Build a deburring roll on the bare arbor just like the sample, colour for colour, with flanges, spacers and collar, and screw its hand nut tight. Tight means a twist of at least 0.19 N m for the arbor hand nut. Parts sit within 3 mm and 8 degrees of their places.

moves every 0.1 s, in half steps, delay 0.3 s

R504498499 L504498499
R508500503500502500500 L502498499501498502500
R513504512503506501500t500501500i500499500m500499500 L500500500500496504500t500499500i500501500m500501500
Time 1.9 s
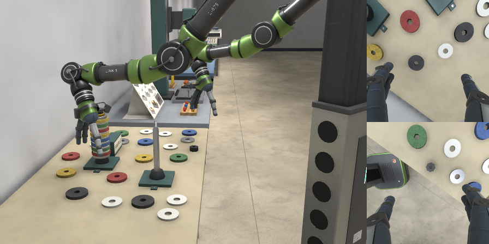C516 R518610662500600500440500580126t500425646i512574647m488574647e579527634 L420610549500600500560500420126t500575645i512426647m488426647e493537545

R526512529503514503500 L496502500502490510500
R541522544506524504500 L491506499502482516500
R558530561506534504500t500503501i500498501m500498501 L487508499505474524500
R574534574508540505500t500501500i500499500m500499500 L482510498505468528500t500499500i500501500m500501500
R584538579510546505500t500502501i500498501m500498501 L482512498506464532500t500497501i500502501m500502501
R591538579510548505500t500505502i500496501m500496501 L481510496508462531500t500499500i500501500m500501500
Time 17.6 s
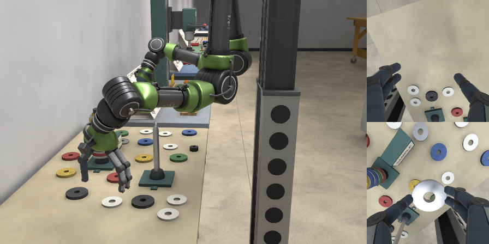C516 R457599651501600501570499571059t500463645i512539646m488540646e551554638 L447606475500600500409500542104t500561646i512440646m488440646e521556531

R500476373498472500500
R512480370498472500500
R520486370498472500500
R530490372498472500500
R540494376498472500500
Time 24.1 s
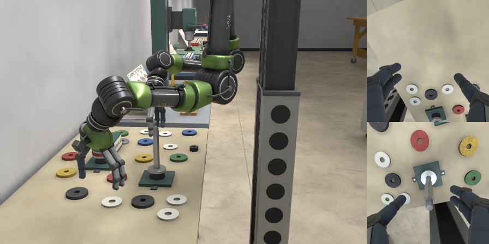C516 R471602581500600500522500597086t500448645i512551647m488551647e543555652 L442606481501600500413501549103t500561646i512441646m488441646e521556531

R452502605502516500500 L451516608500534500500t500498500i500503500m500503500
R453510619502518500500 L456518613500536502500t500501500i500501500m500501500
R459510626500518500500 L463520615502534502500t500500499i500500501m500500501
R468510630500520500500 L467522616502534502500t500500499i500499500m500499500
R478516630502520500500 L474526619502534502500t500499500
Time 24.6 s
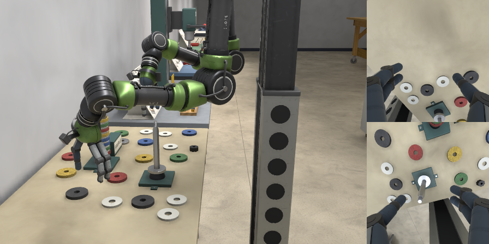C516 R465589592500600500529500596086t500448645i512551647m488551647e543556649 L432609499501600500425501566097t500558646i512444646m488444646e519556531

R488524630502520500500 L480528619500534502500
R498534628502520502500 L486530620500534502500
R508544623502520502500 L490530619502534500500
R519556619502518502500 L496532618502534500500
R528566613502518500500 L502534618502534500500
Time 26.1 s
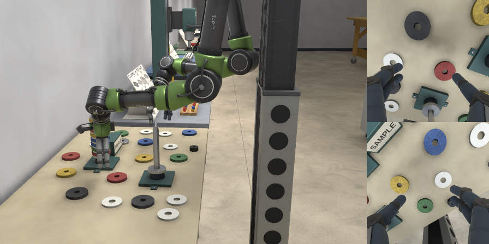C516 R471621659500600499562501578086t500448645i512551647m488551647e556553631 L428629570500600499486501599096t500557646i512443647m488443647e513556536

R522590516 L515574529
R514580507 L507570515
R507566503 L503560505
R504554501 L502548502
R502540500 L502534500500500502500
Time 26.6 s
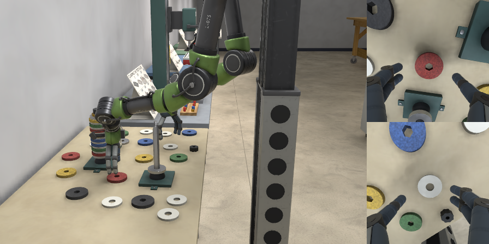C516 R480642667500600499568500573086t500448645i512551647m488551647e551553628 L433642585501600500501500600096t500557646i512443647m488443647e508555540

R502526500 L502522500
R502514500
L502506498
hold
hold
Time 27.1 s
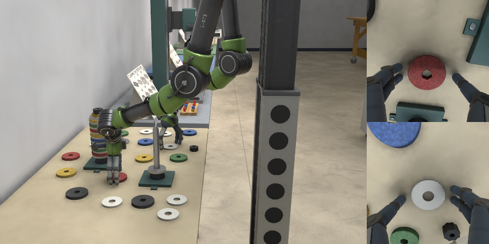C516 R480652668500600500568500573086t500448645i512551647m488551647e548554630 L433652585500600500501500600096t500557646i512443647m488443647e503554541

hold
Lt500496500i500504500m500504500
Lt500495500i500505500m500505500
Li500505500m500505500
Lt500495500i500506500m500506500
Lt500495500i500506500m500506500
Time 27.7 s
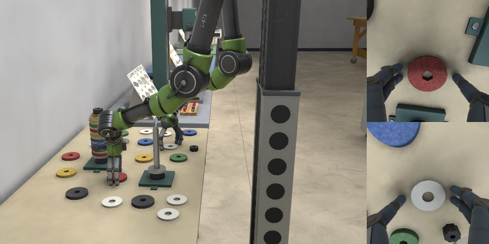C516 R480653668501600500568499573086t500448645i512551646m488551647e548554631 L433653585500600500501500600095t500556646i512444646m488444646e503553542

Lt500495500i500506500m500506500
Lt500495500i500506501m500506501
Lt500495500i500506501m500506501
L502500502t500495500i500506500m500506500
Rt500499501 Lt500495500i500505500m500505500
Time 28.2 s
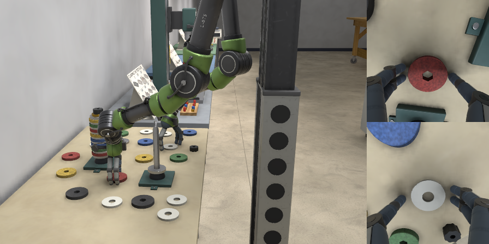C516 R480653668501600500568499573086t500448645i512551646m488551647e548554631 L433653585500600500501500600081t500549646i512450646m488450646e503553542

Ri500501501 Lt500495500i500505500m500505500
L502498500t500499500i500501500m500501500
Rt500499500 L502492500t500493499i500506500m500506500
L502482500t500487499i500510500m500510500
Rt500501500i500498500m500498500 L502468500t500483497i500513499m500513499
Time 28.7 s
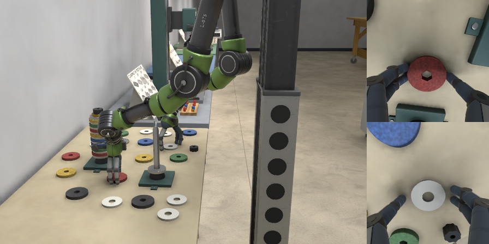C516 R480653668500600500568500573086t500448646i512551647m488551647e548554631 L433653585500600500501500600072t500543646i512455646m488455646e503553542

Rt500505500i500495500m500495500 L504452499t500484498m500513499
Rt500508500i500493500m500492500 L504436501t500484498i500514499m500514499
Rm500494500 L507418503500502500500m500515499
Rt500505500i500496500m500498500 L511402502
Rt500501500i500499500m500501500 L513388501
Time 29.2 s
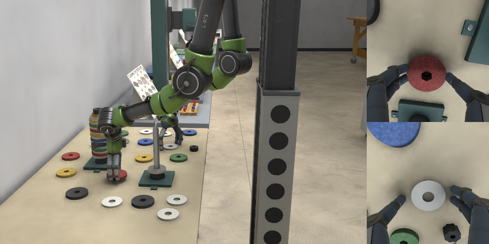C516 R480653668500600500568500573085t500448646i512551647m488550647e548554631 L433649585500600500501500600069t500541645i512456647m488456647e505554541

Rt500499500i500501500m500502500 L518378500500502500500
Rt500498500 L521372501500504500500
Rt500497500m500503500 L525370501
Ri500502500 L527368500500504498500
Rt500497500 L531368499500504498500
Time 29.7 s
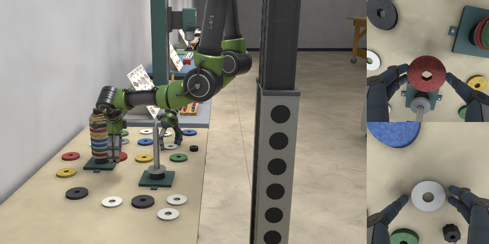C516 R480653668500600500568500573077t500453646i512548646m488546646e548554631 L435629586500600500502500600068t500541645i512456647m488456647e514556538

L539374499500506498500
Rm500502500 L553384500500508498500
L574408500500512498500
L596442499500516500500
L609470494500518500500
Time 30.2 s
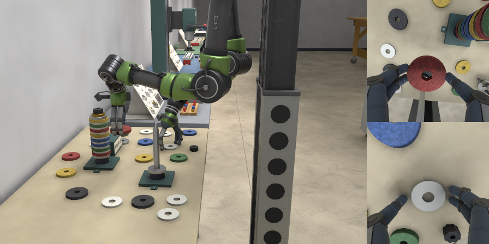C516 R480653668500600500568500573080t500451646i512548646m488548646e548554631 L440603586500600501505499600068t500541645i512456647m488456647e519556536

L608488490500518500500
L596496489500516498500
L581498488500514498500
Rt500499500 L561498490500510498500
L543498492
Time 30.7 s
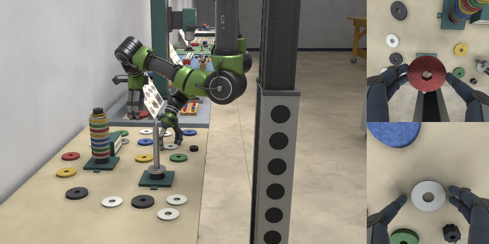C516 R480653668500600500568500573081t500450646i512548646m488549646e548554631 L458591585499600500516500599068t500541645i512456647m488456647e531556530

L528498496500504500500
hold
hold
L502500500
hold
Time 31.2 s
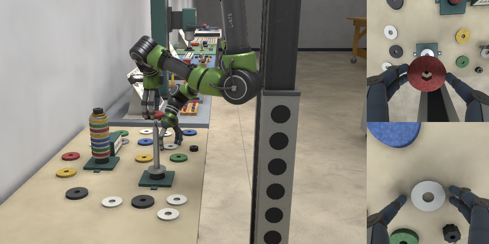C516 R480653668500600500568500573082t500450646i512548646m488549646e547554631 L470591583500600500522500597068t500541645i512456647m488456647e539555525

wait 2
L504504499
L506508499
L506514499
L506518499
L504522499
L504524501
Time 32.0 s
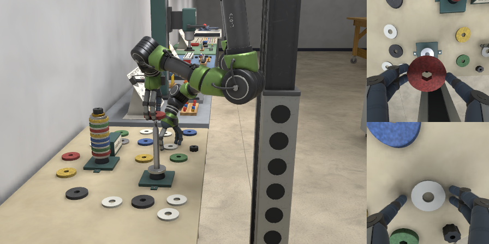C516 R480653668500600500568500573082t500450646i512548646m488549646e548554631 L471591583500600500523500597068t500541645i512456647m488456647e540554524

L502524502
L502524502
L500524500
L500524500
L500522500
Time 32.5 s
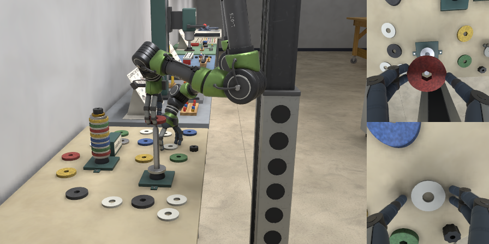C516 R480653668500600500568500573082t500450646i512548646m488549646e547554631 L472595583500600500523500597068t500541645i512456647m488456647e542554524

L502522500
L502522500
L502524500
L500534500
L502544500
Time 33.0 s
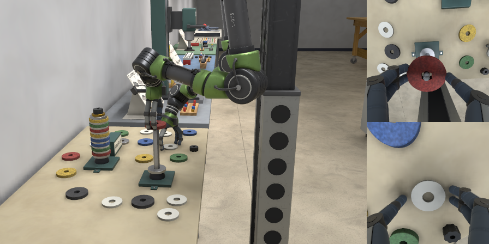C516 R480653668500600500568500573082t500450646i512548646m488549646e547554631 L472600583500600500523500597068t500541645i512456647m488456647e542554523

L502550500
L502552500
L502544500
L502534502
L502524502
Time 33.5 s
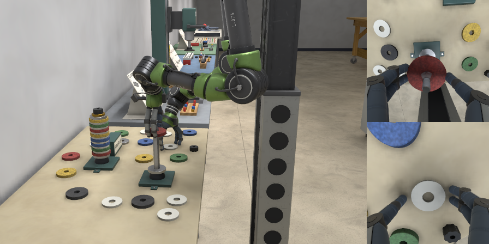C516 R480653668500600500568500573082t500450646i512548646m488549646e548554631 L472608583500600500523500597068t500541645i512456647m488456647e543554523

L502518500
hold
hold
hold
hold
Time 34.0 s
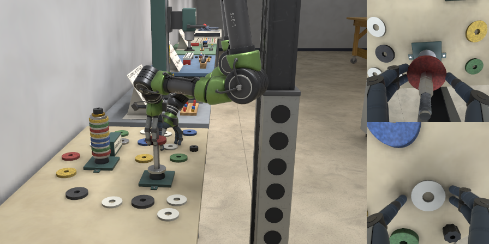C516 R480653668500600500568500573082t500450646i512549646m488549646e547554631 L472615583500600500523500597068t500541645i512456647m488456647e543554523

hold
hold
L502500500
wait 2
Rt500506500i500494500m500493500 Lt500492500i500507500m500507500
Rt500511499i500490500m500490500 Lt500499500i500500501m500500501
Rt500516499i500486500m500486500 L502500500t500501500i500498500m500498500
Rt500515499i500487500m500488500 Lt500502500i500497500m500497500
Rt500513498i500487499m500487499 Lt500504500i500497500m500497500
Rt500512498i500487499m500486499 Lt500510500i500493500m500493500
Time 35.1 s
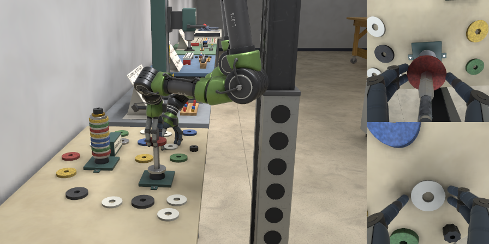C516 R480653668500600500568500573071t500456645i512544646m488544646e548554631 L472615583500600500523500597071t500543645i512455647m488455647e543554523

Rt500512498 Lt500510500i500493500
Ri500487499 L500500500i500495500
hold
hold
hold
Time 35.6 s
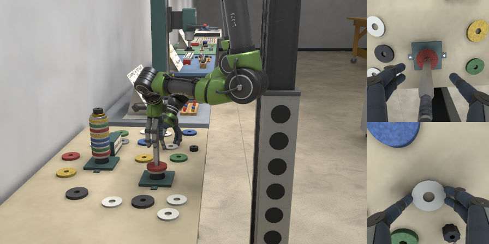C516 R480653668500600500568499573059t500462645i512539646m488539646e548554631 L472615583500600500523500597088t500552645i512448647m488448647e543554523

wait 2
L500492500
L500480500
L500458500
L502436500
L502410502
L500392500
L493382495500498498500
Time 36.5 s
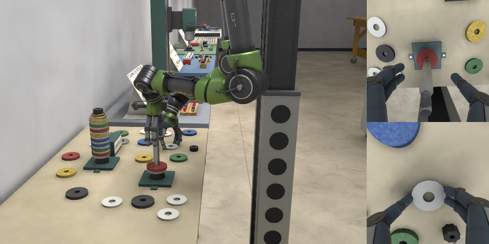C516 R480653668500600500568499573059t500462645i512539646m488539646e548554631 L472613583500600500523500597090t500554645i512447647m488447647e543554523

L478390486500496498500t500499500i500499500
L453432466500490498500t500496500i500502500m500502500
L428478445500486500500t500498500
L411506426500482500500t500496500m500503500
L407516415498482500500t500501500m500501500
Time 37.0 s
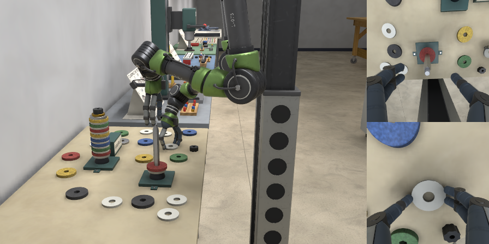C516 R480653668500600500568499573059t500462645i512539646m488539646e548554631 L471592582500600501522499598090t500554645i512447647m488447647e541554525

L410528410498482500500t500501500
L420548409498484500500
L433572415498484500500
L447592420498486500500
L459606427498488500500
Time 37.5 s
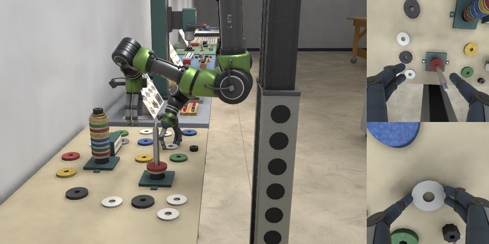C516 R480653668500600500568499573059t500462645i512539646m488539646e548554631 L454591568500600501511499599086t500552645i512448647m488449647e534556531

L464614432498490502500
R502502498 L469618437498490502500
R502500498 L472618439498490502500
R502494498 L477618442
R502488498 L481618445498492500500
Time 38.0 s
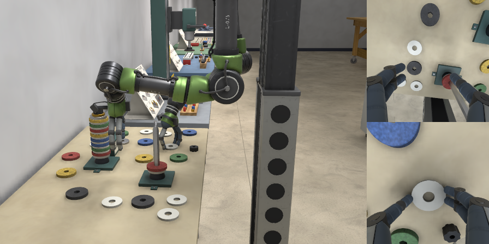C516 R480653668500600500568499573059t500462645i512539646m488539646e548554631 L443609553501600501502499600086t500552645i512448647m488449647e528556534

R502478498 L488614456
R502470500t500510499i500491499m500491499 L493606469
R502466500t500511499i500490499m500490499 L498594482500498502500
R500462502t500512498 L500584492
R502464502t500513498i500489499m500489499 L502570498
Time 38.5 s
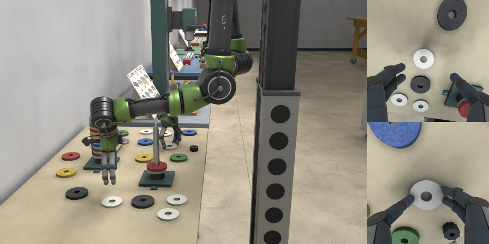C516 R480651668500600500568500573051t500466644i512534646m488534646e548554630 L438633541501600500496500600086t500552645i512448647m488449647e521556533

R502468500m500490498 L502556500
R504474499 L502538500
R502482500 L502526500
R502490500
hold
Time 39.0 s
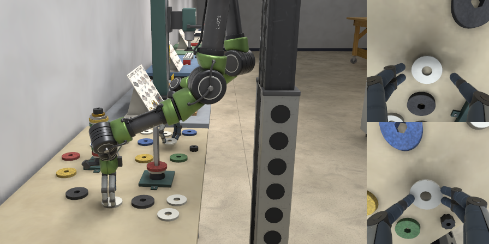C516 R480644668500600500568500573050t500465645i512533647m488533647e550553628 L437650539500600501495499600086t500552645i512448647m488449647e514556532

L502506500500500500500
R500498500
hold
L502504500
Li500501500
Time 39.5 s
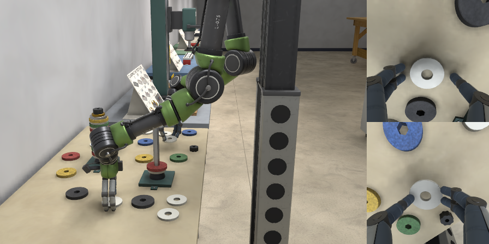C516 R480642668500600500568500573050t500465645i512532647m488532647e551553627 L437653539500600500495500600087t500552645i512448647m488449647e513556532

Lm500499500
R500498498
hold
hold
Li500501500
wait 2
R502506500
R502516500
R502528500
R500536500
R502540500
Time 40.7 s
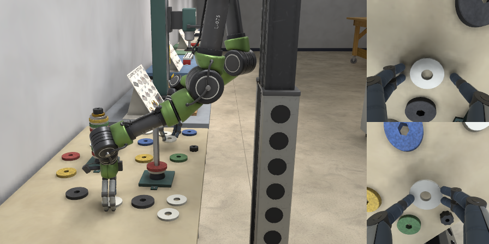C516 R480642667500600500568500573050t500465645i512532647m488532647e551553627 L437653539500600499495501600087t500552645i512448646m488449646e513556532

R502536500
R502528500
R500520500
hold
hold
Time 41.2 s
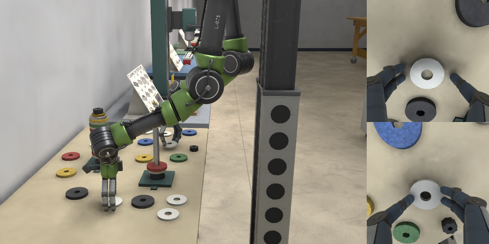C516 R480649667500600500568500573050t500465645i512532647m488532646e549554629 L437653539500600499495501600087t500552645i512448646m488449646e513556532

hold
Li500502500
hold
Lt500501501i500502501
Rt500507499i500495499m500495499
Rt500499500i500499500m500499500
Rt500498500i500502500m500501500 L502502500m500499500
Rt500497500i500503500m500503500
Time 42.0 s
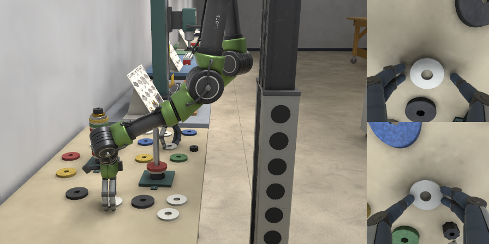C516 R480651668500600500568500573050t500465645i512532647m488532646e548554630 L437653539500600499495501600086t500552645i512449646m488449646e513556532

Rt500496500i500504500m500504500 Lt500497500i500503500m500504500
Rt500493500i500507500m500507500 Lt500493499i500506500m500507500
Rt500492501m500506500 Lt500489499i500509500m500509500
Rt500492501 Li500507500m500506500
Rt500494501 Lt500497500i500503500m500502500
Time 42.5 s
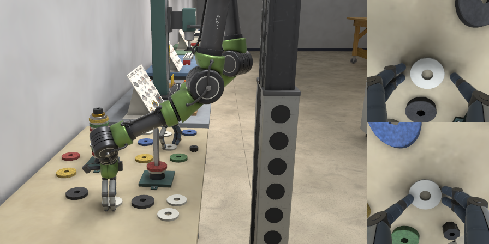C516 R480651668500600500568500573054t500463645i512535647m488535646e548554630 L437653539500600500495500600087t500553646i512450647m488449647e513556532

Rt500495500 Lt500502500i500499500m500499500
Rt500489500i500508500m500508500 Lt500505500i500498500m500498500
Rt500488500 Lt500505500i500497500m500497500
Rt500489500 Lt500504500
Lt500503500m500497500
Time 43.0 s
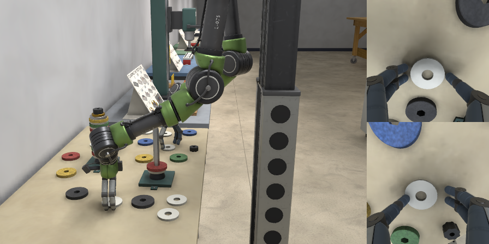C516 R480651668500600500568500573068t500455645i512540647m488540646e548554630 L437653539500600500495500600073t500544645i512454646m488454646e513556532

R501502496i500502500m500502500 Li500497500
R499504494 Lt500502500m500497500
R498506492t500500499
R499508496t500502500
R502510498t500503500 Lt500501500
